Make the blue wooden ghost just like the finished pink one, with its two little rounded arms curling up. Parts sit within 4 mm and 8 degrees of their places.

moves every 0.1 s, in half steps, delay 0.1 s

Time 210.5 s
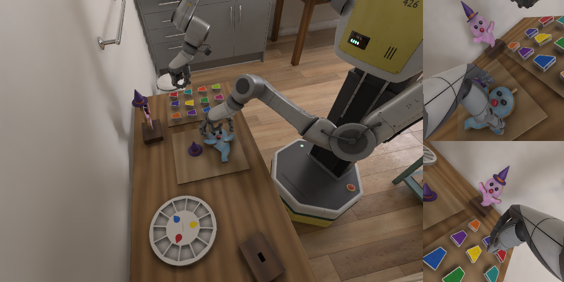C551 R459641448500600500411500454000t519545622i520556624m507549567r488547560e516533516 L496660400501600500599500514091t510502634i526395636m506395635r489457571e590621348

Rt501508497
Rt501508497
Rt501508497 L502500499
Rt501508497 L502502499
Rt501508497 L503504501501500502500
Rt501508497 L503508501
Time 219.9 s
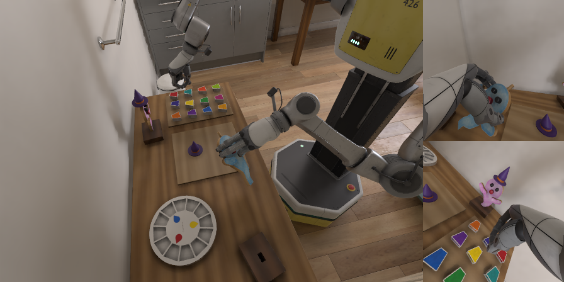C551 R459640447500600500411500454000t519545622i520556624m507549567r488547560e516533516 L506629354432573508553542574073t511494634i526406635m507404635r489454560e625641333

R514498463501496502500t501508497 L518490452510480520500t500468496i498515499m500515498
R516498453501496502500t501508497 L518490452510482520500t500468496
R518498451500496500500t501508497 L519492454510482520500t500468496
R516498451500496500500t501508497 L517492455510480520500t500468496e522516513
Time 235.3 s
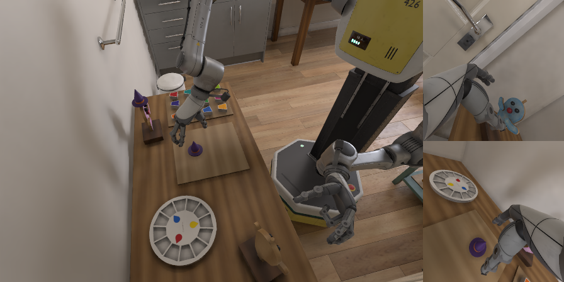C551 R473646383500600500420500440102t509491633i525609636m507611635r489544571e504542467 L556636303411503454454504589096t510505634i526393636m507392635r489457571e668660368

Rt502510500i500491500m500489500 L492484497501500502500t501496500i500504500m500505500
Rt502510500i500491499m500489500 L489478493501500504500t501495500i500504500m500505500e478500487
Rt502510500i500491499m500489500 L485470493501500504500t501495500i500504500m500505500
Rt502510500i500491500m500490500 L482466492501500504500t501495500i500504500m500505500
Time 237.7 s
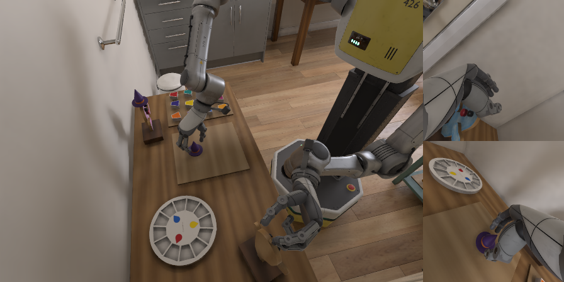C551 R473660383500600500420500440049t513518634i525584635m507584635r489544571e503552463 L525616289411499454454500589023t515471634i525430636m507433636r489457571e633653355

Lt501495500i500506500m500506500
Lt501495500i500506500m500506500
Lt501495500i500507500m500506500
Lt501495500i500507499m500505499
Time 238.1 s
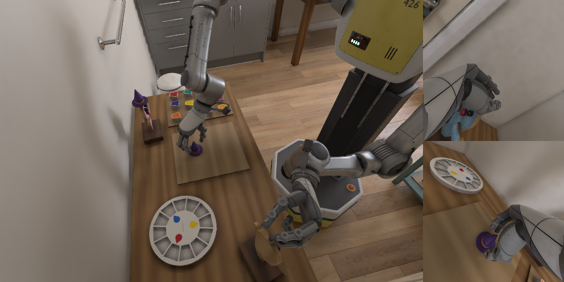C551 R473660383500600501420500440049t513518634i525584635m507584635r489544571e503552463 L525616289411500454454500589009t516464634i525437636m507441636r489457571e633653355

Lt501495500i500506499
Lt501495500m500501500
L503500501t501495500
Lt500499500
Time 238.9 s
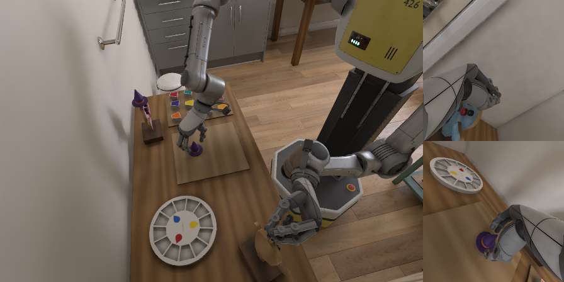C551 R473660383500600501420500440049t513518634i525584635m507584635r489544571e503552463 L525617289411500454454500589000t518455634i526446635m507447634r489457570e633653355

L506504498t502477489m501508495r500500497
L504506500t502479490m501502499r500500497
L504506500t502480490i495516493r500499497
L503506501t502480490r500499497
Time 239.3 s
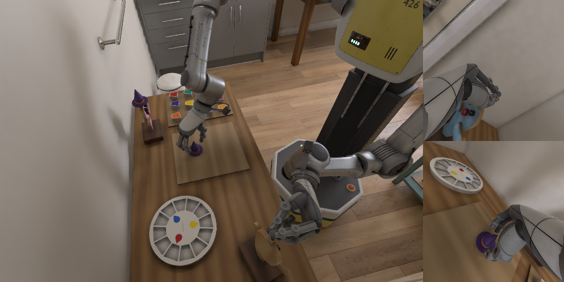C551 R473660383500600501420500440049t513518634i525584635m507584635r489544571e503552463 L525618289411500454454500589000t519449632i527443636m505456629r489457566e634653355

L503504501t502480490m500502499r500499497
L503504501t502480490r500499497
L504504500t502480490r500499498
L504504499t502480490r500499499
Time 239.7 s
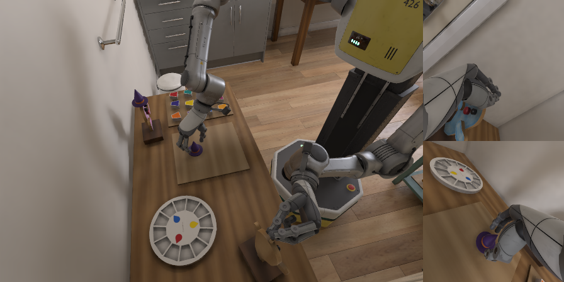C551 R473660383500600501420500440049t513518634i525584635m507584635r489544571e503552463 L525619289411500454454500589000t519449632i526443636m505456629r489455562e634653356

L502504499t502480490r500499499
L502504499t502480490r500499499
L503502501t502480490
Lt502480490
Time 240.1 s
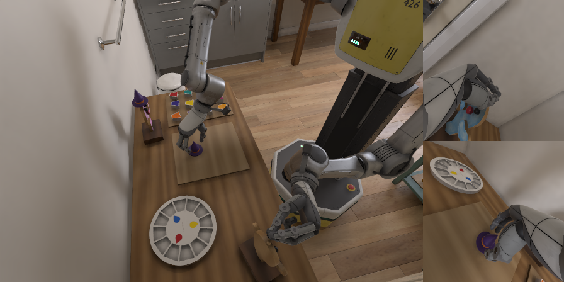C551 R473660383500600501420500440049t513518634i525584635m507584635r489544571e503552463 L525621289411500454454500589000t519449632i526443636m505456629r489454560e635653356

Lt502480490
Lt502480490
Lt502480490
Lt502480490
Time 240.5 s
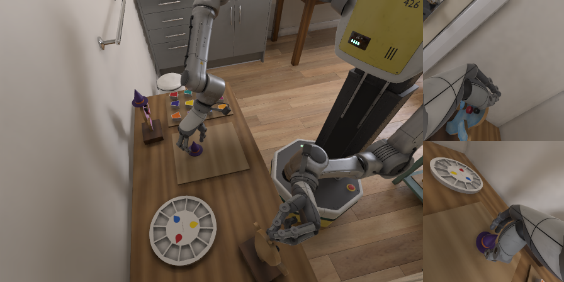C551 R473660383500600501420500440049t513518634i525584635m507584635r489544571e503552463 L525621289411500454454500589000t519449632i526443636m505456629r489453560e635653356

Lt502480490
L504492500t502480490
L504488500t502480490
L503486501t502480490
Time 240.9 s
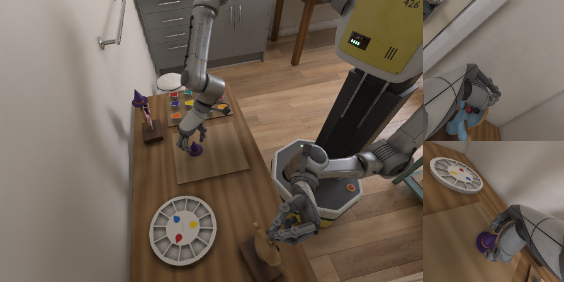C551 R473660383500600501420500440049t513518634i525584635m507584635r489544571e503552463 L525620289411500454454500589000t519449632i526443636m505456629r489453560e635653356

L502486499t502480490
L501488497t502480490
L502492493t502480490
L503494490t502480490
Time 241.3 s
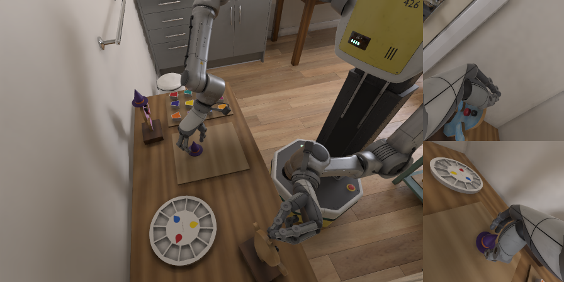C551 R473660383500600501420500440049t513518634i525584635m507584635r489544571e503552463 L525618289411500454454500589000t519449632i526443636m505456629r489453560e634653356

L502496489t502480490
L499498487t502480490
L498500490t502480490
L500500494t502480490
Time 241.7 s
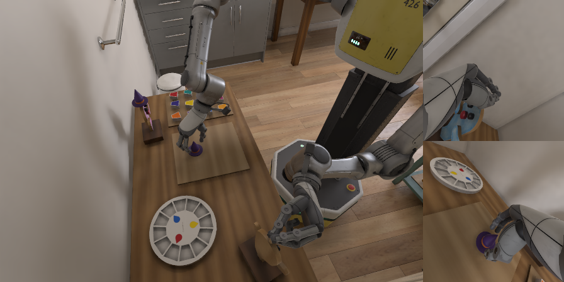C551 R473660383500600501420500440049t513518634i525584635m507584635r489544571e503552463 L525617286411500454454500589000t519449632i526443636m505456629r489453560e633652354

L501502497t502480490
L502502499t502480490
L502504499t502480490
L502504499t502480490
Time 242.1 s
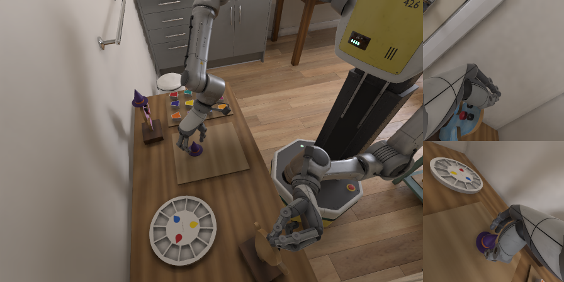C551 R473660383500600501420500440049t513518634i525584635m507584635r489544571e503552463 L525618286411500454454500589000t519449632i526443636m505456629r489453560e633652354

L503506501t502480490
L502498499t502480490
Lt502480490
L502498499t502480490
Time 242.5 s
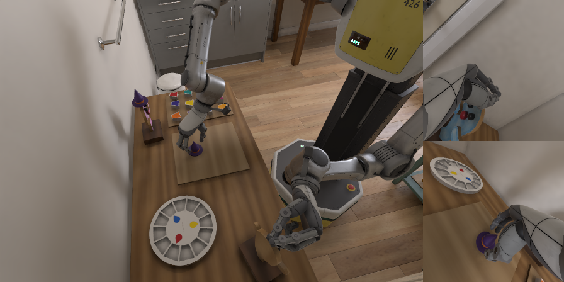C551 R473660383500600500420500440049t513518634i525584635m507584635r489544571e503552463 L525618286411499454454500589000t519449632i526443636m505457629r489453560e633652354

Lt502480490
Lt502480490
Lt502480490
Lt502480490
L502502499t502480490
L502506499t502480490
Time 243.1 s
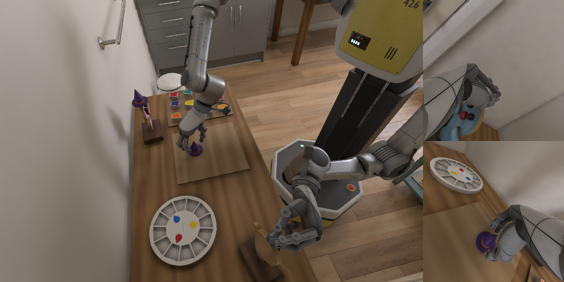C551 R473660383500600501420500440049t513518634i525584635m507584635r489544571e503552463 L525618285411500454454500589000t519449632i526443636m505457629r489453560e633652354

L501510497t502480490
L499510496t502480490
L499510496t502480490
L499512496t502480490
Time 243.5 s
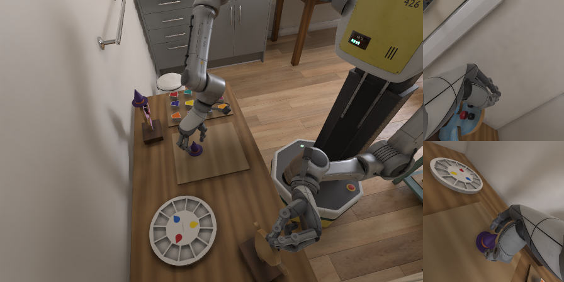C551 R474660383500600500420500440049t513518634i525584635m507584635r489544571e503552463 L524619285411499454454500589000t519449632i526443636m505457629r489453560e633652353

Lt502480490
L503512497t502480490
L503514497t502480490
Lt502480490
Lt502480490
Lt502480490
L503512497t502480490
Lt502480490
Lt502480490
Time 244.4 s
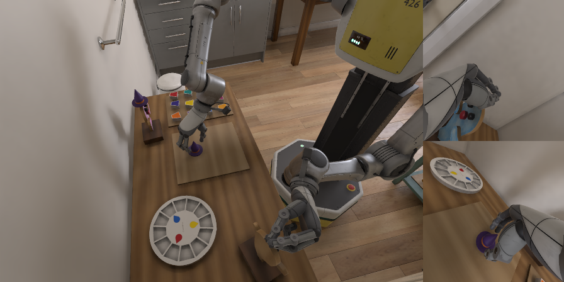C551 R474660383500600500420500440049t513518634i525584635m507584635r489544571e503552463 L524619285411499454454500589000t519449632i526443636m505457629r489453560e633652353

Lt502480490
Lt502480490
Lt502480490
Lt502480490
L502516499t502480490
L502518499t502480490
L503520497t502480490
Lt502480490
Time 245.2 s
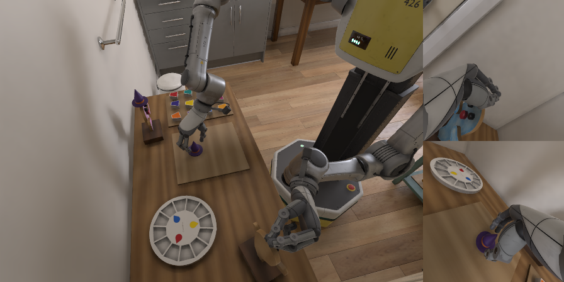C551 R474660384500600500420500440049t513518634i525584635m507584635r489544571e503552463 L524619285411499454454500589000t519449632i526443636m505457629r489453560e633652353

L503522497t502480490
Lt502480490
Lt502480490
Lt502480490
Lt502480490
Lt502480490
Lt502480490
Lt502480490
Ri500499500 Lt502480490
Rt501504500i500496500m500496500 L502520495t502480490
Ri500498500m500498500 L502516495t502480490
Rt500500501m500500501 L503514497t502480490
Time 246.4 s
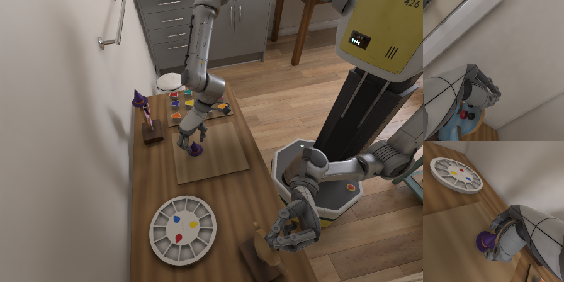C551 R474660384500600500420500440045t514520634i525581635m507582635r489544571e503552463 L524619285411499454454500589000t519449632i526443636m505457629r489453560e633652353

Rt500501500i500498500m500498500 L503510497t502480490
Rt500507499i500496499m500496499r500500499 L504502499t502480490
R502500499t500501500i500499500m500499500r500499500 L506496498t502480490
R502500499t500502500i500499500m500499500 L511488502t502480490
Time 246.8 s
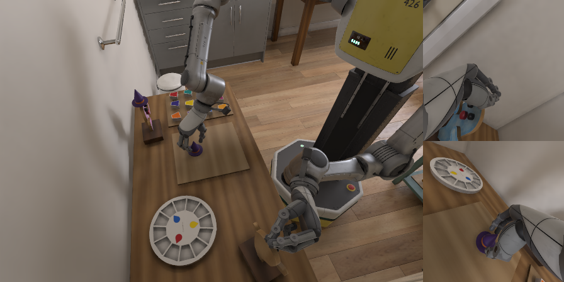C551 R473660383500600500420500440038t514524634i525579635m507579635r489544571e503552463 L524619285411500454454500589000t519449632i526443636m505457629r489453560e632652353

R502502499t500498500i500500501 L519480506t502480490
R502502499t500499500 L529478515t502480490
R502504499 L539486524t502480490
R503504501 L552502530t502480490
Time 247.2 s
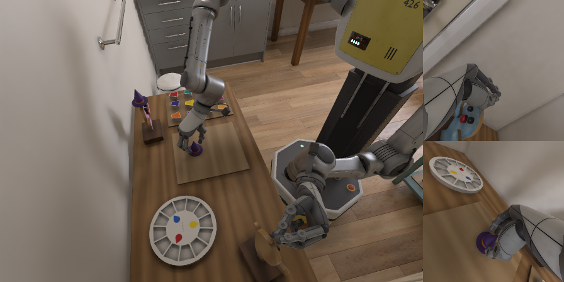C551 R473661383500600501420500440040t514523634i525579636m507579635r489543571e503552463 L528616287411500454454500589000t519449632i526443636m505457629r489453560e634653355

R503506501m500501500 L561518532t502480490e556520524
R502506499 L566536533t502480490
R504506499 L566550533t502480490
R503506501 L563556532t502480490
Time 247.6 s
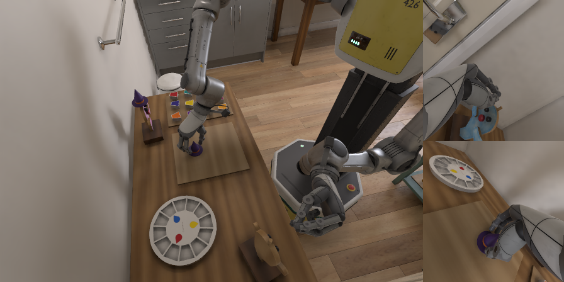C551 R473663383500600501420500440040t514523634i525579636m507580635r489543571e503554462 L540621294411500454454500589000t519449632i526443636m505457629r489453560e646657361

R503506501 L559556531t502480490e571510524
R503506501 L551550528t502480490
R502504499 L543544522t502480490
R501504502 L532534518t502480490
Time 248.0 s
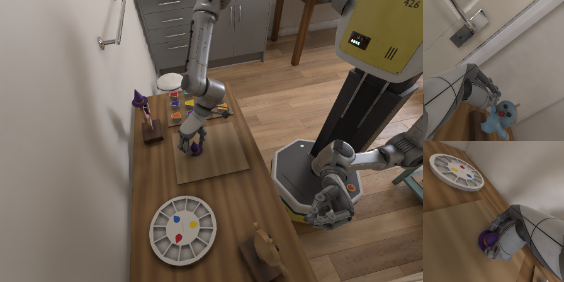C551 R473664383500600501420500440040t514523634i525579636m507580635r489543571e503555462 L552632300411500454454500589000t519449632i526443636m505457629r489453560e661660368

L524524512t502480490
L514512508t502480490
Lt502480490
L503500501t502480490
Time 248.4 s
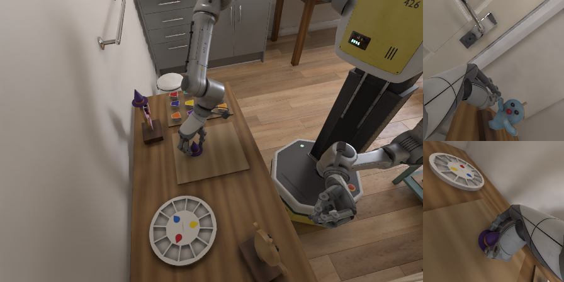C551 R473665383500600500420500440040t514523634i525579636m507580635r489543571e503555462 L556636302411500454454500589000t519449632i526443636m505457629r489453560e668660370

Lt502480490
Lt502480490
R504500500 Lt502480490
R502502499 Lt502480490
R502502499 Lt502480490
R502502499 Lt502480490
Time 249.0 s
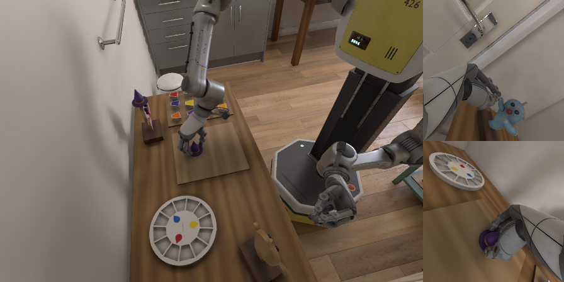C551 R473665383500600501420500440040t514523634i525579636m507580635r489543571e503556462 L556636302411500454454500589000t519449632i526443636m505457629r489453560e668660370

R503502501 Lt502480490
R503502501 Lt502480490
R503502501 Lt502480490
R503498501 Lt502480490
Lt502480490
Lt502480490
Lt502480490
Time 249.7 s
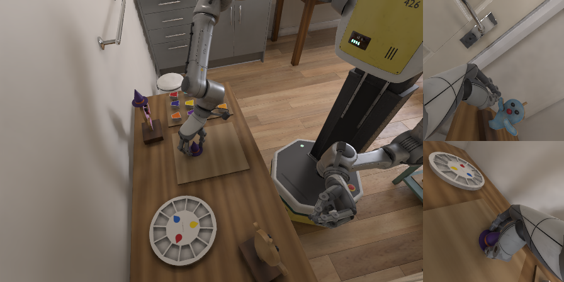C551 R473665383500600500420500440040t514523634i525579636m507580635r489543571e503556462 L556637302411500454454500589000t519449632i526443636m505457629r489453560e668660370

Lt502480490
Lt502480490
Rt500501500i500497499m500499500 Lt502480490
Rt501504500i500493499m500496500 Lt502480490
R503498501t501507500i500494500m500492500 Lt502480490
Rt502510500i500496500m500490500 Lt502480490
R503498501t500502500i500499500m500501500 Lt502480490
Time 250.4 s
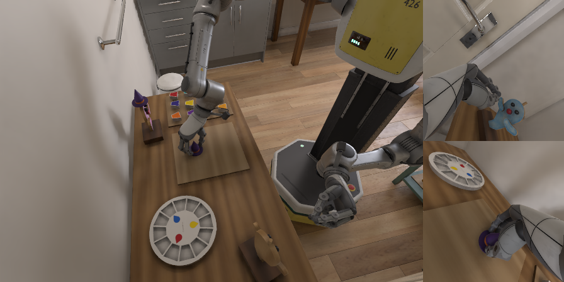C551 R473665383500600500420500440031t515526634i526574636m507574635r489543571e503556462 L556636302411500454454500589000t519449632i526443636m505457629r489453560e668660370

Rt500504499i499498499m500503499r500501498 Lt502480490
Rt500503498i500499499m500502499r500500497 Lt502480490
Rt501509498i500493499m500495499r500500497 Lt502480490
Rt500509498m500494499r500500497 Lt502480490
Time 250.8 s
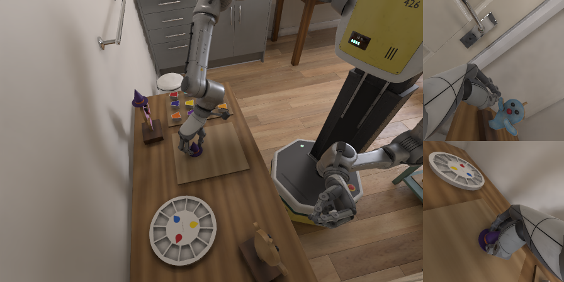C551 R473665383500600501420500440027t515530633i525573635m507574634r489543569e503556462 L556637302411500454454500589000t519449632i526443636m505457629r489453560e668660370

Rt500508499i499493499r500500497 Lt502480490
Rt500508498r500500497 Lt502480490
Rt500509498i499493498r500501497 Lt502480490
Rt500507499i499494499m500498500r500501497 Lt502480490
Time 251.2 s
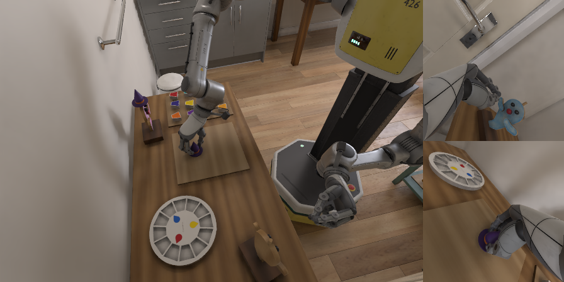C551 R473665383500600500420500440024t515531634i526571635m507571634r489543565e503556462 L556636302411500454454500589000t519449632i526443636m505457629r489453560e668660370

Rt500507499r500501497 Lt502480490
Rt500507499 Lt502480490
R503498501t500508498r500501498 Lt502480490
R503490501 Lt502480490
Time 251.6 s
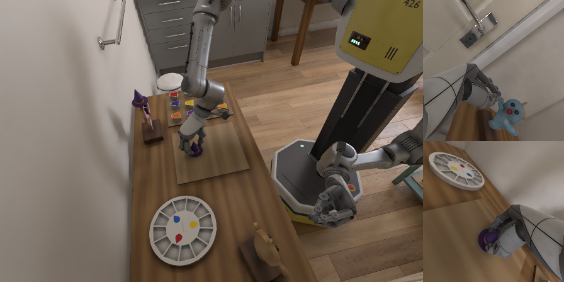C551 R473665383500600500420500440024t515531634i526571636m507571635r489545562e503556462 L556636302411500454454500589000t519449632i526443636m505457629r489453560e668660370

R503480501 Lt502480490
R504466499 Lt502480490
R505456496t500507498r500501499 Lt502480490
R510444486 Lt502480490
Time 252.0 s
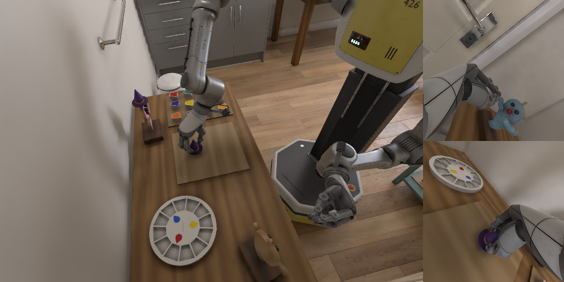C551 R473661383500600500420500440024t515531634i526571636m507571635r489546561e503553463 L556636302411500454454500589000t519449632i526443636m505457629r489453560e668660370

R517442477 Lt502480490
R523444464500498500500 Lt502480490
R528452455500496500500 Lt502480490
R530456450 Lt502480490
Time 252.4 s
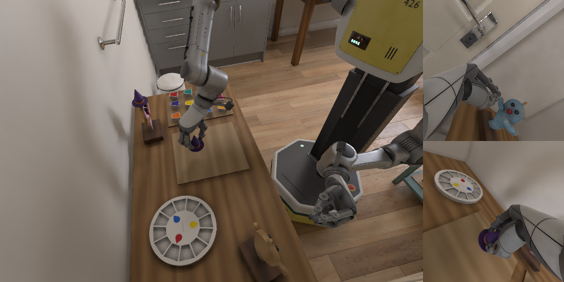C551 R476649377499600500421500439024t515531634i526571636m507571635r489546560e504546462 L556636302411500454454500589000t519449632i526443636m505457629r489453560e668660370

R530458448500496500500 Lt502480490
R531458447 Lt502480490
R531456447 Lt502480490
R531456447499498498500 Lt502480490
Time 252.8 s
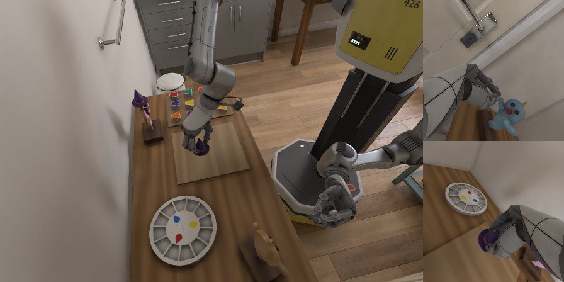C551 R482641366500600500422500437024t515531634i526571636m507571635r489546560e506542455 L556637302411500454454500589000t519449632i526443636m505457629r489453560e668660370

R533456445499496498500e514482458 Lt502480490
R533460447500496500500 Lt502480490
R535462446 Lt502480490
R534466444498496501500 Lt502480490
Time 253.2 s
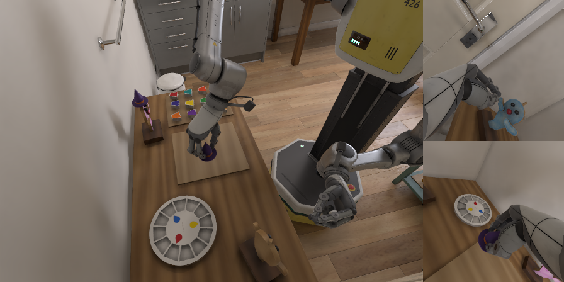C551 R489632354500600500423500436024t515531634i526571636m507571635r489546560e509537447 L556637302411500454454500589000t519449632i526443636m505457629r489453560e668660370

R532466443 Lt502480490
R534468442500496500500 Lt502480490
R534468442 Lt502480490
R533468440500496500500 Lt502480490
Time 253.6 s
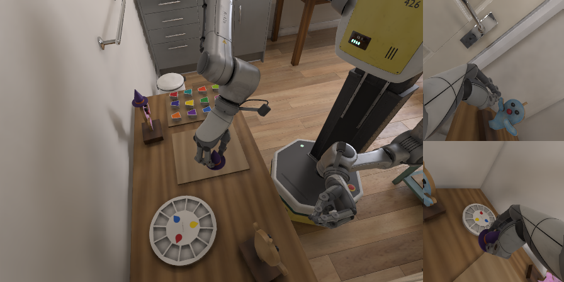C551 R495626342500600500425500434024t515531634i526571636m507571635r489546560e512536438 L556637302411500454454500589000t519449632i526443636m505457629r489453560e668660370

R532468439498496501500 Lt502480490
R533470440 Lt502480490
R536470442498496501500 Lt502480490
R536470443 Lt502480490
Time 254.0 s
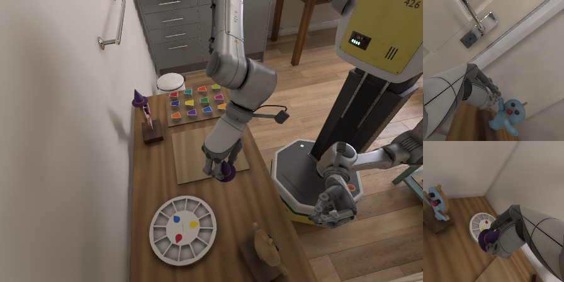C551 R502620329500600500426500432024t515531634i526571636m507571635r489546560e517536428 L556637302411500454454500589000t519449632i526443636m505457629r489453560e668660370

R534468444498496501500 Lt502480490
R534468444 Lt502480490
R534470442500496500500 Lt502480490
R533474440 Lt502480490
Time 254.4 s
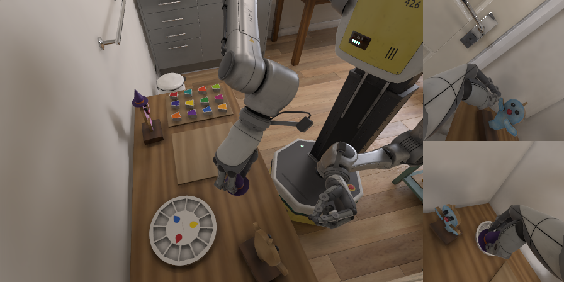C551 R509613316500600500428500431024t515531634i526571636m507571635r489546560e523536419 L556637302411500454454500589000t519449632i526443636m505457629r489453560e668660370

R531478441498496501500 Lt502480490
R531484441t501509498i499493498m500497499 Lt502480490
R533490440499496503500t501510498i499492498 Lt502480490
R535496440t501511498m500496499 Lt502480490
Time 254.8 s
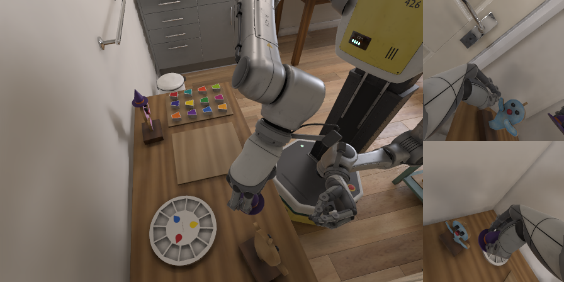C551 R516610303500600500430501429024t515531634i526571636m507570635r489546560e531539408 L556637302411500454454500589000t519449632i526443636m505457629r489453560e668660370

R536500442498496501500t501512497i499491497 Lt502480490
R531506447t501512497m500496499 Lt502480490
R526508456t501512497 Lt502480490
R518508469 Lt502480490
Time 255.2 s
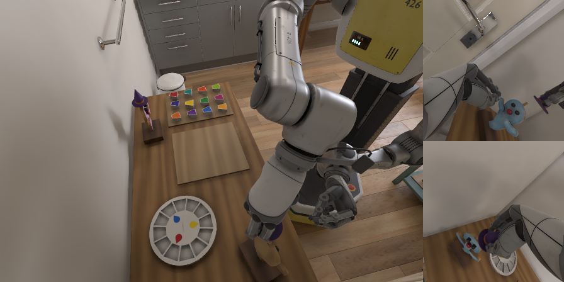C551 R523611291501600501432501427023t515531634i526570635m507570635r489546560e543546397 L556637302411500454454500589000t519449632i526443636m505457629r489453560e668660370

R514506482 Lt502480490
R509502495t501510498i498492499m500497499 Lt502480490
R504500500t501508498i498493499m500498499 Lt502480490
Lt502480490
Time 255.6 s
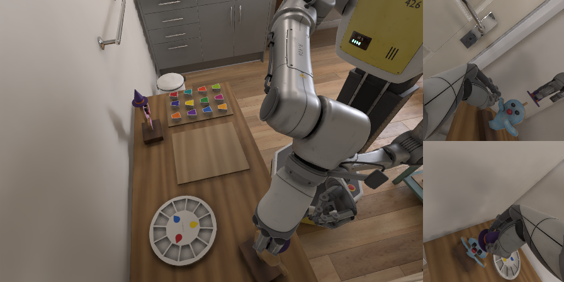C551 R525612286500600500432500427023t515531634i526570636m507570635r489546560e550550392 L556637302411500454454500589000t519449632i526443636m505457629r489453560e668660370

Lt502480490
Lt502480490
Lt502480490
R500496506 Lt502480490
Lt502480490
R500496506 Lt502480490
